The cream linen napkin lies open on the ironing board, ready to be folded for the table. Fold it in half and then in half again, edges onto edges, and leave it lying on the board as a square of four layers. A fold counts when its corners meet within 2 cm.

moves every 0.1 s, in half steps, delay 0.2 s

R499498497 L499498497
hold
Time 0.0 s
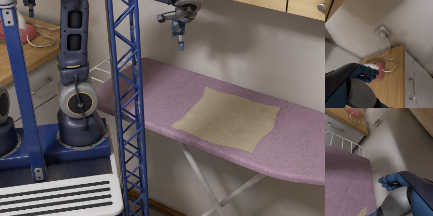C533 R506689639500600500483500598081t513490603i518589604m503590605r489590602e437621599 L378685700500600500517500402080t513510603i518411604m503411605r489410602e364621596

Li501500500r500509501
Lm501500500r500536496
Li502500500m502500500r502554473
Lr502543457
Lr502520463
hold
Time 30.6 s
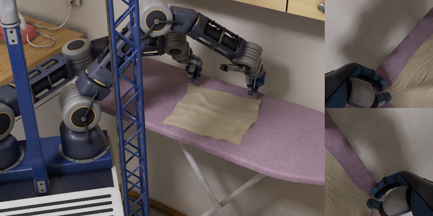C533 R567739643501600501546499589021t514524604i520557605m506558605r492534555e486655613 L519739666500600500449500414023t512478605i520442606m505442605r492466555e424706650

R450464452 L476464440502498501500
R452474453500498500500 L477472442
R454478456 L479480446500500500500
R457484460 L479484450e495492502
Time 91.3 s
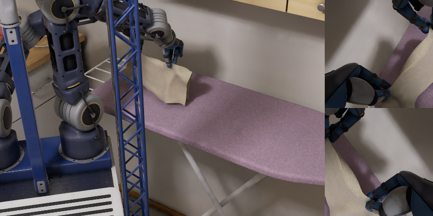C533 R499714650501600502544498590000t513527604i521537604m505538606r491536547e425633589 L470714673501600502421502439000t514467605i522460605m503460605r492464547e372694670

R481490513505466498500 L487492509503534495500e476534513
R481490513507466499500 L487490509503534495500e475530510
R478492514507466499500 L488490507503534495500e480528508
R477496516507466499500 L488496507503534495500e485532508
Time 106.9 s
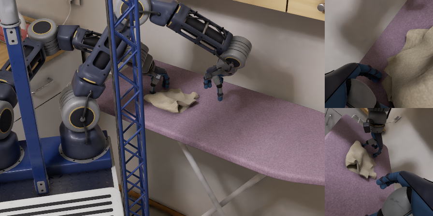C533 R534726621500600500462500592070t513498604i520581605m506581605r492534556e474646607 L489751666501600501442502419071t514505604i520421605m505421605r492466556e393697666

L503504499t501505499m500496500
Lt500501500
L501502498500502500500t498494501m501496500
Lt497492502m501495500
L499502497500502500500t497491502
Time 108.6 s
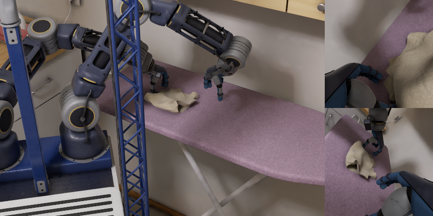C533 R534726621500600500462500592070t513498604i520581605m506581605r492534556e474645607 L488748664501600502446502416052t513493605i520429606m506427605r492466556e394695666

L492498489500494500500t500497500i500504500m500505500
L493500492500494500500t500496500m500505500
L495504496t500496500m500504500
L497510496t500496499i500503499m500503499r500500499
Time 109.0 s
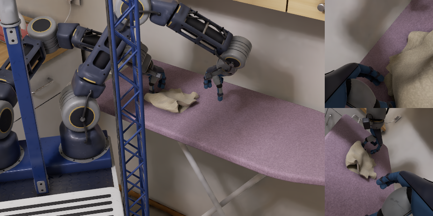C533 R534726621500600500462500592070t513498604i520581605m506581605r492534556e474645607 L487748663501600502450502413040t513488605i520435606m506434605r492466556e394694665

L497514496t501486497i499509498m499507498r500500497
L499514497t500495499i500503499m500503499r500500499
L499508497t500503501i500497501m500499501r500500501
L499504497
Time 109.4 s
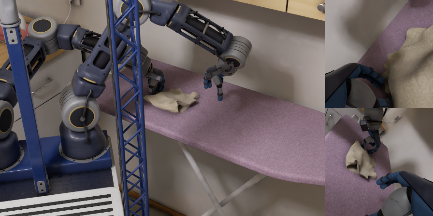C533 R534726621500600500462500592070t513498604i520581605m506581605r492534556e474645607 L486751663501600502450502413025t513479603i519442604m505440604r492466554e394695665

Lt500508502
Lt500508501i501497500
Lt500509501
Lt500510501
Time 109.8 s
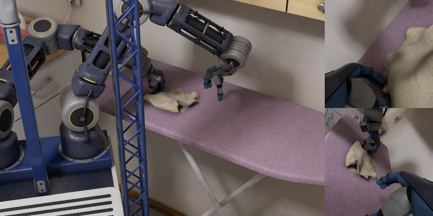C533 R534726621500600500462500592070t513498604i520581605m506581605r492534556e474645607 L487751663501600502450502413030t513480604i520438605m505437605r492466556e394695665

Lt500511501
L497506496497500501500t500511501
L497506496494500504500t500511501i500501500
L499506497494502504500t500513501i500499500m500498500
L502506501496504503500i499499500m500498500
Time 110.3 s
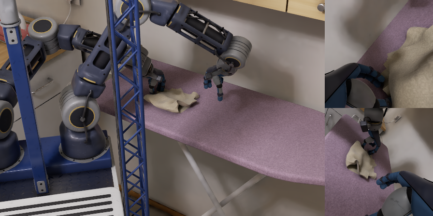C533 R534726621500600500462500592070t513498604i520581605m506581605r492534556e474645607 L487751663500600499451500413037t512486605i520436605m505437605r492466556e394695666

L504508502499504502500t500501500i499496501m500495500
L504506502500506500500t500499500i500499501m500499500
L504506502500506500500i501497501e500514504
L505506504499504502500t500499499i501495500m500499500
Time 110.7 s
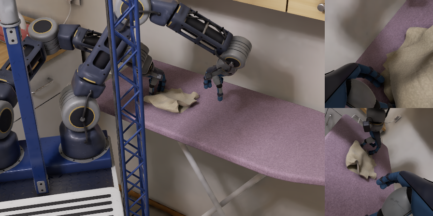C533 R534726621500600500462500592070t513498604i520581605m506581605r492534556e474645607 L487751663499600499449499414044t512493605i519438605m505435605r492466556e394696666

L505506503499504502500i501491500m500495500
L505506503500506500500t500499500i501490501m500494501
L505506504500506500500t500501500i501487501m500492501
L504506506500504500500i501486500m500492500
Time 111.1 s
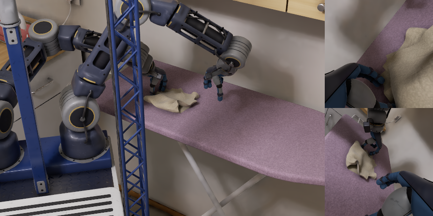C533 R534726621500600500462500592070t513498604i520581605m506581605r492534556e474645607 L488751664499600499445499416044t512492604i519438604m505434605r492466556e394697666

L505506504500504500500t500503500i501484500m500490500
L505506504500504500500i501486500m500492500
L504506506499506502500t501504500i501486499m500492500
L504506506499506502500
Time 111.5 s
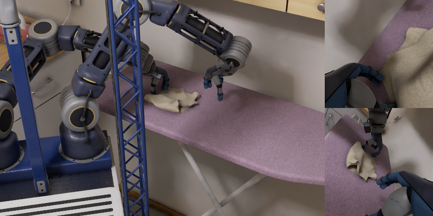C533 R534726621500600500462500592070t513498604i520581605m506581605r492534556e474645607 L490751665500600500442500418055t512494604i519428605m505425605r492466556e394698666

Lt500504500i501488499m500501500
Li501491499
Lt500499500i500499500m500501500
Lt500489500i499509501m500504500r500500499
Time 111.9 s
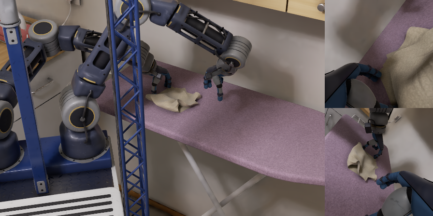C533 R534726621500600500462500592070t513498604i520581605m506581605r492534556e474645607 L490751666500600500440500420067t513497604i520415605m505421605r492466556e394698666

Lt501478499i499515502m500509500r500500497
L498500499t502466495i499520501m500516499
L498494499503500499500t503465492i499520499m500516498
L496482500503502499500i499519497m500514497r500500498
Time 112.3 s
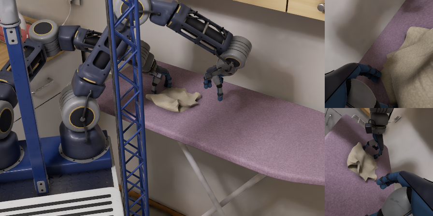C533 R534726621500600500462500592070t513498604i520581605m506581605r492534556e474645607 L490751666500600499440499420040t513481604i520426606m505430604r492466553e394698666

L492466507500506500500t498525503i501494499m500493501r500500502
L493454514497516501500t497527506i501492501m500493503r500500503e480488504
L501450516496528505500e482494505
L507460514495534506500t500504501i500503501m500503501e492500503
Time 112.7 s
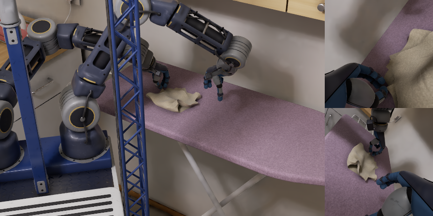C533 R534726621500600500462500592070t513498604i520581605m506581605r492534556e474645607 L489745668500600500436499424035t513481604i520433605m505433605r492466554e391695667

L512478512495536506500t500499500i500504500m500504500e498512504
L513492510495538506500t500494500i500505500m500506500e505520504
L515496510495538506500i500502499m500502499e507522503
L516496508497538507500t501486498i499506499m500506498r500500498e515522501
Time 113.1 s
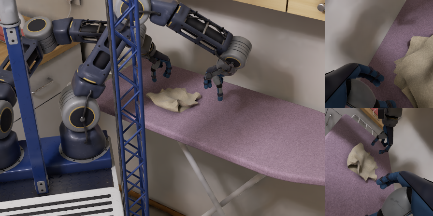C533 R534726621500600500462500593070t513498604i520581605m506581605r492534556e474646607 L492739671494600496418493443036t512485604i520436606m505436606r492466555e391697667

L517496506497538505500t500496500i500505500m500505500r500501500
L517498506497538505500t500497500
L520498505499538506500t500499501i501503501m500503501r500500501
L521498501499538506500i500505500m500505500
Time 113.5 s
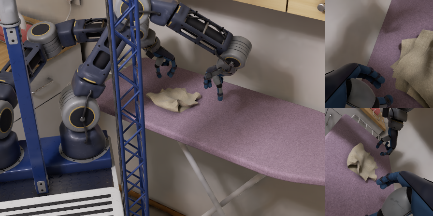C533 R534726621500600500462500592070t513498604i520581605m506581605r492534556e474645607 L495739673489599496407488465023t513477604i520441605m505442605r492467555e395701667

L522498500499538506500t500497500i500506500m500505500
L518498500500528504500t500497500
L508498497501514503500t501489497i499506498m500505498r500500499
Lt500498500i500502500m500502500r500499500
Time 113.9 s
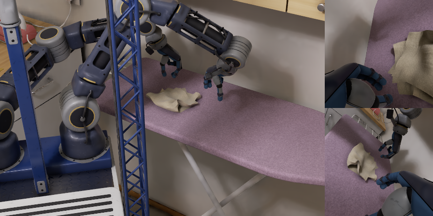C533 R534726621500600500462500592070t513498604i520581605m506581605r492534556e474645607 L499739674483599498402483492015t513475604i520446605m505447605r492466556e403704664

Lt501490497i499506498m500505498r500500499
Lt499504501i500498501m500499501r500500501
L491506496t499504501i500499501m500499501e492510507
L476518491e472516518
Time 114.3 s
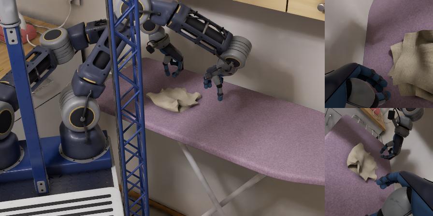C533 R534726621500600500462500592070t513498604i520581605m506581605r492534556e474645607 L500739674483598499402483496003t514467603i519452604m505451604r492466555e404704664

L468528489e466514521
L473530492e472516518
L486528493
L494528495
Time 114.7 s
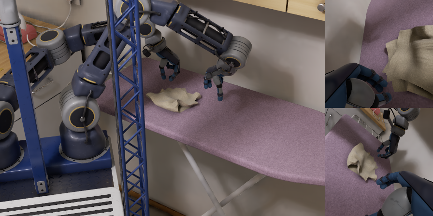C533 R534726621500600500462500592070t513498604i520581605m506581605r492534556e474646607 L495744673483598500402483496010t513472604i519449606m505449605r492466556e398707667

L496524498
L499518497
L500512500
L503504504
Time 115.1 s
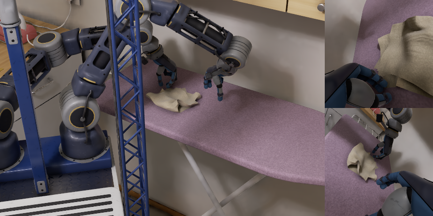C533 R534726621500600500462500592070t513498604i520581605m506581605r492534556e474645607 L494750672483599499402483496010t513472604i519449606m505449605r492466556e396710668

L507504508i501498500
L512504512
L512502512i501496501
L510502511i501495501
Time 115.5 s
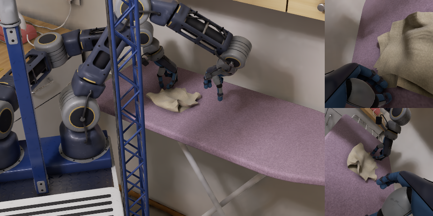C533 R534726621500600500462500592070t513498604i520581605m506581605r492534556e474645607 L496751674483599499402483496008t513472604i519453604m505450605r492466556e398710668

L506498507i501494501m500498500
L501492503i501494502
L500482500i501494502
L501472498i500497501
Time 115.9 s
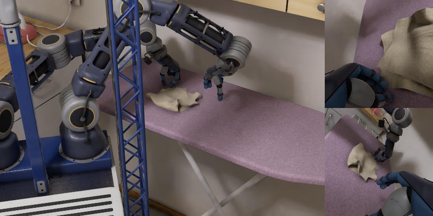C533 R534726621500600500462500592070t513498604i520581605m506581605r492534556e474645607 L497750676483599499402483496010t513473604i520450604m505449605r492466556e400710667

L504474495i499501499
L512486488i499503499m500501500e512500493
L518494482
L518498480
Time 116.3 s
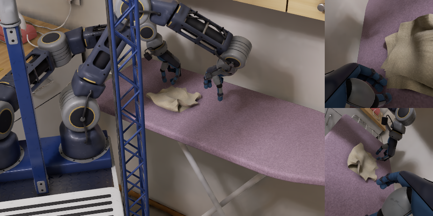C533 R534726621500600500462500593070t513498604i520581605m506581605r492534556e474646607 L498746676483599499402483495012t512473604i520447605m505448605r492466556e402708665

L513504486
L508516493
L501520498
L498518499
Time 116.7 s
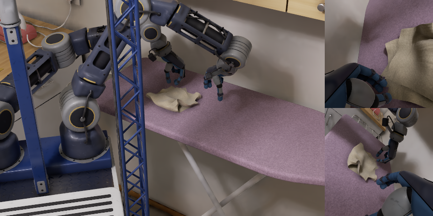C533 R534726621500600500462500592070t513498604i520581605m506581605r492534556e474646607 L502748673483598499402483496011t513473604i520449605m505449605r492466556e405709664

L496512500
L494504504
L489502510
L484502515
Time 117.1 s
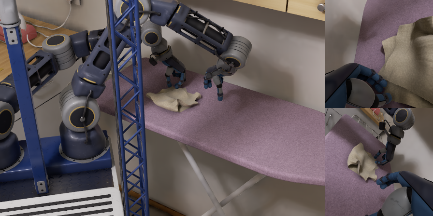C533 R534726621500600500462500592070t513498604i520581605m506581605r492534556e474646607 L502750673483599499402483496011t513473604i520449605m505449605r492466556e404710665

L482502514i500500501
L485502513
L489500508
L494496504
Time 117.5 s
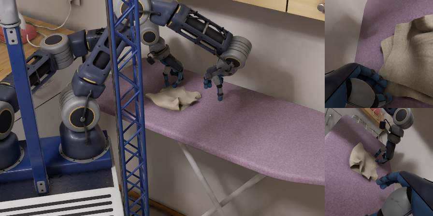C533 R534726621500600500462500592070t513498604i520581605m506581605r492534556e474646607 L499750676483599499402483496011t512473604i520449605m505449605r492466556e402710666

L496486500e500502500
L496474498
L504468495
L512466494
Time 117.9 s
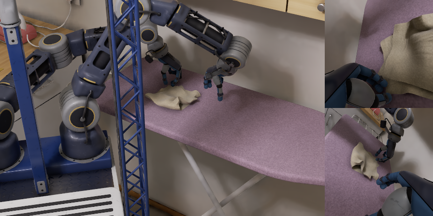C533 R534726621500600500462500592070t513498604i520581605m506581605r492534556e474646607 L498748677483599499402483496011t512473604i520449606m505449605r492466556e401710666

L521466492
L533464491
L533472491
L516484494
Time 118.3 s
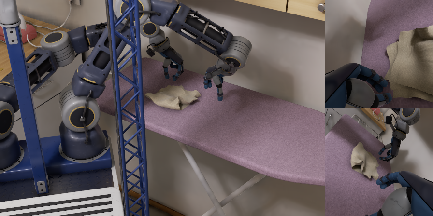C533 R534726621500600500462500593070t513498604i520581605m506581605r492534556e474645607 L503741676483599499402483496011t512473604i520449606m505449605r492466556e407706662

hold
hold
hold
R490502526499500497500
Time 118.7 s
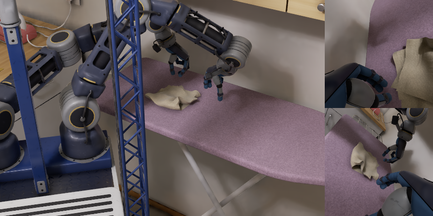C533 R534726621500600500462500592070t513498604i520581605m506581605r492534556e474645607 L505739675483598499402483496011t512473604i520449606m505449605r492466556e410705660

R480508555496500498500
R478512565496500498500
R481516559496500498500
R480520555496500498500
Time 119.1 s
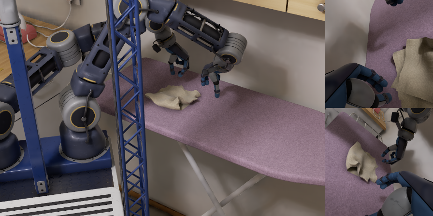C533 R531728631501600498462502593070t513498604i520581605m506581605r492534556e471644610 L505739675483598499402483496011t512473604i520449606m505449605r492466556e410705660

R481524553495500497500 L499498497
R481530553495500497500 L501502498499500502500
R480538550493500497500 L503508499500500504500
R482544542495500497500 L503516499500500504500
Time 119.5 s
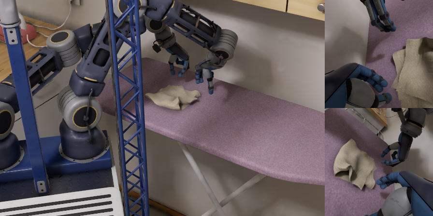C533 R527735644503600494462507592070t513498604i520581605m506581605r492534556e470644615 L505740675482598499402482496011t512473604i520449606m505449605r492466556e411705660

R485546531495500497500 L503522499500500504500
R493544514 L502524501500500504500
R498542504 L502524501500500504500
R499536497 L501526498
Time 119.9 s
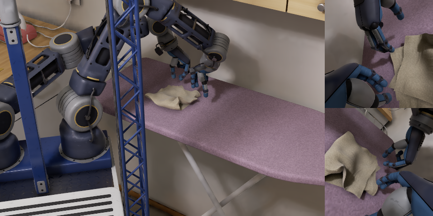C533 R524744650504599490462511592070t513498604i520581605m506581605r492534556e472647619 L506744676479598499402479496011t512473604i520449606m505449605r492466556e413706658

R499528497 L499526497e500518504
R499514497 L498520499e497520505
L498514499
Rm499500501 L496508500
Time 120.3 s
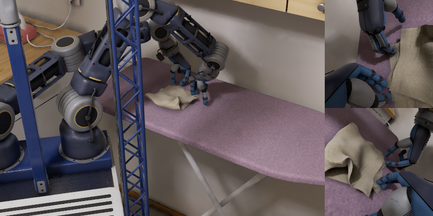C533 R524750650504599491462510592070t513498604i520580605m506581604r492534556e475649620 L506750676477597499403477496011t512473604i520449606m505449605r492466556e413710659

R499502497 L490504502
L485504504
Rm499500501 L481504507
Ri500501500 L479504508i500499499
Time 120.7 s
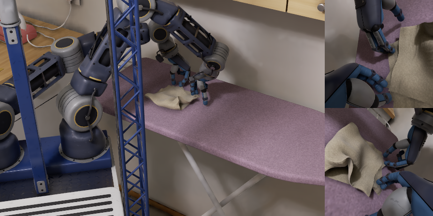C533 R524750650504600491462510592070t513498604i520580605m506581605r492534556e475649620 L505750677478598499402478496010t512473604i520450606m505449605r492466556e412710660

L480504506
L480504506i500498500
Rm499500501 L479504503
L477504502
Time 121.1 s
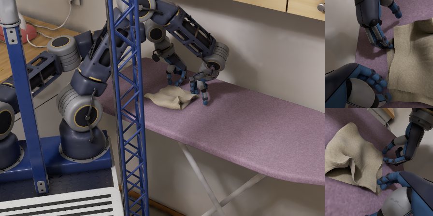C533 R524750650504600491462510592070t513498604i520581605m506581605r492534556e475649620 L502750678478598499403478496011t512473604i520449604m505449605r492466556e408710662

Rm498500501 L477504502
L481504502
L486504502i501500501
L491498500
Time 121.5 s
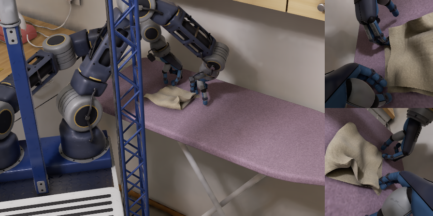C533 R524750650504600491462510592070t513498604i520581605m505580605r492534556e475649620 L498750678478598499402478496011t512473604i520448605m505449605r492466556e404710665

L494492499
Rm499501501 L496482498
L499470497
L504464495501500498500i499501499e507490494
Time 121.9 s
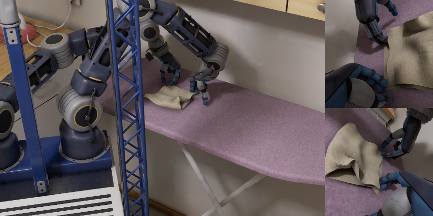C533 R524750650504600491462510592070t513498604i520581605m505580605r492534556e475649620 L497749679478597499403478496011t512473604i521448606m505449605r492466556e403709665

L512466494502500496500
L520468490501500494500
L525466490502500492500
L517478493
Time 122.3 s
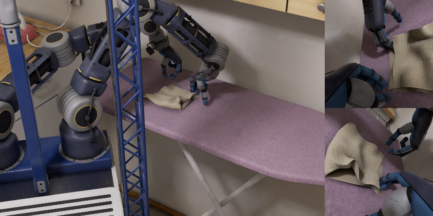C533 R524750650504600491462510592070t513498604i520581605m505580605r492534556e475649620 L500742678480598499402480495011t512473604i520449605m505449605r492466556e406706663

Ri499501501m499502501
L499498497
hold
R499502497 L499498497498498499500t500501500i500498500m500498500
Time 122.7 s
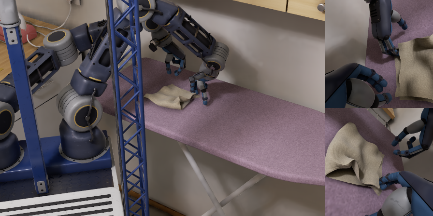C533 R524750650504600491462510592070t513498604i519582606m505581606r492534556e475649620 L502739677482598500402482495011t512473604i520449605m505449605r492466556e407705662

R501494498i500500499 L497498496499486497500
R503482499t500502500i500499499m500498500 L494498495500474496500t500503500i500497500m500497500
R504462502498504499500i501498499 L492498494503466495500
R503450504500508500500t500506500i501496499m501497499 L493498492503464495500t500503500i500497500m500497500e482492509
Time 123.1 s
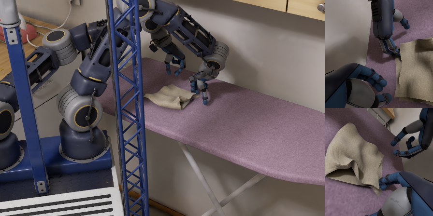C533 R525747650504599490463510592069t513499604i519580606m505580606r492534556e474648620 L501739677485599497403484483015t512474604i520447605m505447605r492466556e405704663

R499456502502510501500i500495500m500496499 L494498493502468496500e487492505
R497470501503512499500t500503500i500499500m500500499 L495500496501474498500
R496476500503512499500t500509501i500496501m500496500r500500499 L495500496501478498500
R496478500502512501500t499504500i500495500m500495500r500499500 L494502495501480498500t500502500i500498500m500498500
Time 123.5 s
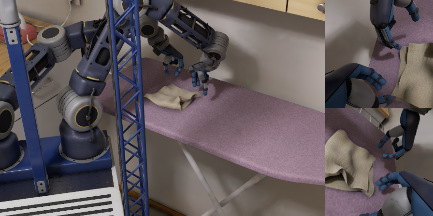C533 R525740651503600491469509595060t513504604i520576605m505577605r492534556e469645618 L501739676488599495408487463019t512477604i520445605m505445605r492466556e401701664

R493486501502512501500r500499500 L494500495502480496500
R490494502502514501500t500503500i500499500m500498500r501500500 L495500496502478496500
R490498502502514501500t500499500i500499500m500498500r500501500 L495500496501478498500
R488500501503516499500t500502500i500496500m500495500 L496500494501478498500t500502500i500499500m500499500e501496498
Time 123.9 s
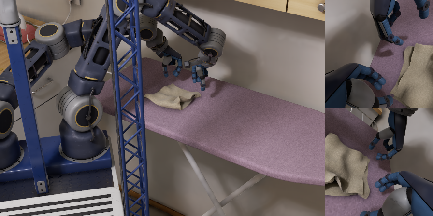C533 R524737652502600492478508597051t513508604i520572605m505573605r492533555e466643617 L500740675491599495415489449023t512478604i520443605m505443605r492466556e400699664

R479500503503522499500t500509500i500495500r500500499 L496504494504474497500
R471498506504528500500t500504500m500496500r500499500 L494506493504470497500i500499500m500499500
R466498506504532502500m500499500r500499500 L494506495504472497500
R464500505504532502500t501511498i500493499m500493499r500500499 L494510495504476497500
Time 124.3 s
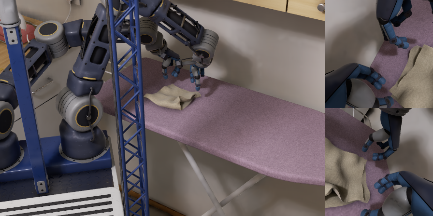C533 R519737653501600494497506600041t513514605i520568605m505567605r492533555e461640615 L499741674494600495428492431025t512480604i520442605m505442605r492466556e400697663

R466500506503530499500t500503500i500495500m500496500r500501500 L496518494502482496500
R470500503503528499500t500503500i500495500m500496500 L498528495502488496500e503514504
R476500500503524499500t499500501i500496501m500496501r500500501 L499532497e502518505
R482504496503518499500t500503500i500495500 L499528497e502516505
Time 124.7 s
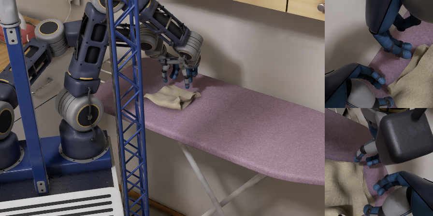C533 R512738655500600496517504599032t513518604i520562605m505563605r492534555e453637612 L498745674496600495436494423026t512480604i520442605m505442605r492466556e400697663

R489520495500514500500t500504500i500496500m500495500 L499522497e503512504
R494536495500510500500t500507499i500495499m500496499r500500499 L498516499e501510503
R494544493t501517495i499491498m500492497r500500498 L498508499
R496544489500502500500t500504499i500497499m500497499r499500500 Lt501499500i500499500
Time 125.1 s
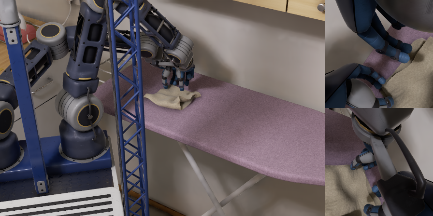C533 R510742654499600497528503596022t513522604i520557605m505558605r492534555e452637612 L499750674497600495437494423025t512480604i520442605m505442605r492466556e401700664

R498536490t500495501i500503501m500501501r500500501 L498502499t501500500i500500501
R497528492 L500502500i500499501
R497514496 L500502500499500502500t501488497i500503499m500504499r500500499
R499504497t500495500i500504500m500504500 L500502500t502476492i499509497m500510496r500500497
